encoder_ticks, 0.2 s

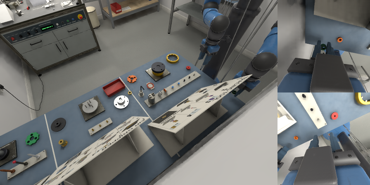R joints -22 4 104 0 -109 61, 429 -74 117, 0 0 -100, -63 -78 0, 40. L joints -8 15 81 0 -95 -11, 524 153 64, 0 0 -100, -33 -95 0, 21. Torso joints 820. Base. Camera 1147 -18 680, -44 -37 -82, -58 81 -5
1797,2095,3235,2050,813,2745,40,1956,2215,2968,2046,963,1923,21,820,0,0,2048

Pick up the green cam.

1797,2095,3236,2050,813,2745,40,1956,2181,3052,2046,914,1951,0,820,0,0,2048
